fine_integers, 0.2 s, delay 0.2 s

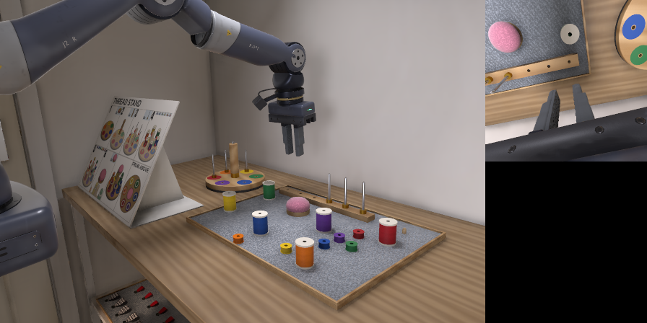R 726 -124 125, 11 0 -99, 8 100 1, 22. Base. Camera -20 -650 333, 70 67 -25, 68 -73 -5
72618,-12393,12464,1245,30246,137,2196,0,0,0

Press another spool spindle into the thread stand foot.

70418,-20807,11486,2597,30992,60,2196,5,19,0
